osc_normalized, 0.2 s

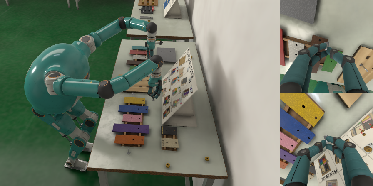R 627 -106 928, 0 0 -100, 62 79 0, 0, tips 0 -7 145, 12 8 147, -12 5 146. L 538 313 924, 0 0 -100, 37 -93 0, 0, tips 0 7 146, 12 -8 147, -12 -3 146. Base. Camera 733 -1143 1813, -14 76 -64, 98 19 1

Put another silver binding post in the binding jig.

[0.000, 0.000, 0.000, 0.000, 0.000, 0.000, 1.00, 0.000, 0.000, 0.000, 0.000, 0.000, 0.000, 0.000, 0.000, 0.000, 0.009, -0.196, 0.007, 0.003, -0.001, -0.096, 1.00, 0.000, 0.000, 0.000, 0.000, 0.000, 0.000, 0.000, 0.000, 0.000, 0.000, 0.000, 0.000]
